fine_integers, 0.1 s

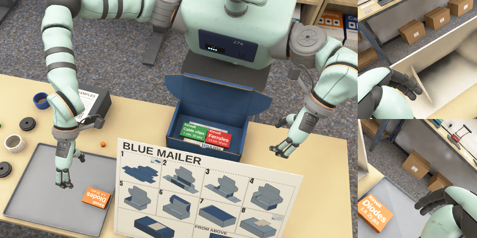R 679 -270 879, 0 9 -100, 100 3 0, 65, tips 13 0 104, 18 78 105, 3 78 106. L 486 200 1035, -18 -39 -90, -97 -8 23, 47, tips 13 -9 104, 17 -69 106, 3 -69 105. Base. Camera 938 103 1717, -52 -17 -84, -33 94 2
67922,-26981,87877,-21439,-22051,-977,6540,1253,20,10447,1793,7818,10542,334,7823,10555,48648,19981,103457,20361,-17898,1720,4686,1272,-941,10434,1746,-6859,10570,299,-6915,10520,0,0,0

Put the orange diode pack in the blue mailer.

69131,-24484,86044,-21566,-22011,-843,6556,1252,57,10445,1791,7829,10541,335,7762,10557,48656,19966,103449,20353,-17893,1724,4715,1242,-943,10402,1743,-6879,10570,301,-6935,10524,6,-6,0
